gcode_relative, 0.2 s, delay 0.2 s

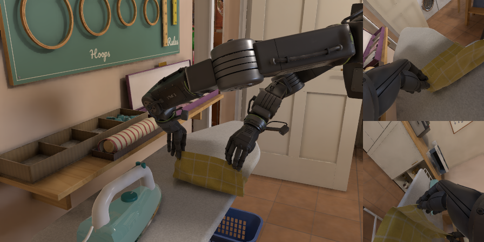R 350 242 976, 28 15 -95, -1 99 15, 0, tips 14 37 105, 20 41 105, 6 39 106, -11 38 103, -23 40 92. L 535 250 976, -12 14 -98, -9 98 16, 0, tips 14 -36 105, 20 -42 106, 5 -38 105, -11 -38 102, -23 -40 92. Base. Camera 79 1016 1366, 48 -82 -30, -86 -50 0

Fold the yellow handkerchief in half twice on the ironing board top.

T1 G91 G1 X1.2 Y-11.6 Z-6.6 A1.0 B-0.1 C0.3 S0.0
T2 G91 G1 X3.1 Y-8.7 Z-7.4 A1.4 B0.0 C-0.3 S0.0
